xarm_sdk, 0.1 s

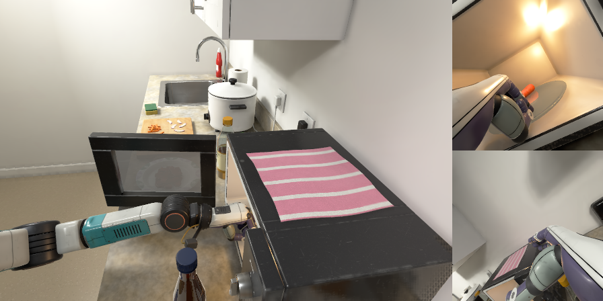R 436 46 1285, 23 97 -10, 97 -21 15, 93, tips 15 -10 122, 21 103 119, 4 105 123, -13 105 119, -28 101 98. L 627 418 967, 62 -18 -76, -78 -9 -62, 0, tips 22 -45 80, 18 -49 119, 6 -36 88, -9 -32 79, -19 -33 70. Camera 452 -35 1524, 17 84 -52, 98 -18 3
right.set_servo_cartesian([436.1, 45.8, 1284.7, 124.8, -79.6, 132.3])
right.set_gripper_position(850)
right.move_thumb(14.8, -9.7, 122.0)
right.move_index(21.3, 103.4, 119.1)
right.move_middle(3.9, 105.1, 122.9)
right.move_ring(-12.6, 105.4, 119.5)
right.move_little(-28.4, 101.5, 98.4)
left.set_servo_cartesian([627.4, 418.2, 967.5, -141.1, -11.2, -92.2])
left.set_gripper_position(0)
left.move_thumb(21.7, -44.9, 79.8)
left.move_index(17.7, -49.5, 119.2)
left.move_middle(6.3, -36.4, 87.5)
left.move_ring(-9.0, -31.7, 78.6)
left.move_little(-19.3, -32.5, 70.5)

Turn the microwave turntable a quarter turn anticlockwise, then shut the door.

right.set_servo_cartesian([436.8, 46.0, 1284.5, 124.9, -79.6, 132.2])
left.set_servo_cartesian([637.8, 392.0, 963.7, -142.6, -11.2, -94.9])
left.move_thumb(21.1, -44.8, 79.6)
left.move_index(17.8, -46.8, 118.6)
left.move_middle(6.5, -36.1, 86.9)
left.move_ring(-9.0, -31.6, 78.4)
left.move_little(-19.2, -32.4, 71.2)
